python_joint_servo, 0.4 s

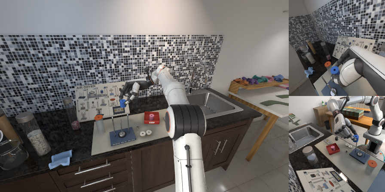R joints 12 32 60 24 103 -62, 695 113 248, -36 62 -70, 86 51 1, 18, tips 21 39 176, 22 91 178, 9 64 89, -15 61 80, -31 60 72. Torso joints 430. Camera 31 135 618, 86 -20 -46, -23 -97 0
arm.servo_j([0.203, 0.560, 1.044, 0.425, 1.801, -1.089])
arm.gripper.move(0.018)
arm.move_thumb(0.021, 0.039, 0.176)
arm.move_index(0.022, 0.091, 0.178)
arm.move_middle(0.009, 0.064, 0.089)
arm.move_ring(-0.015, 0.061, 0.080)
arm.move_little(-0.031, 0.060, 0.072)
torso.move(0.430)

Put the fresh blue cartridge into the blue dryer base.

arm.servo_j([0.169, 0.438, 1.258, 0.435, 1.777, -1.167])
arm.gripper.move(0.003)
arm.move_thumb(0.022, 0.051, 0.173)
arm.move_index(0.023, 0.080, 0.175)
arm.move_ring(-0.015, 0.062, 0.079)
arm.move_little(-0.030, 0.059, 0.073)
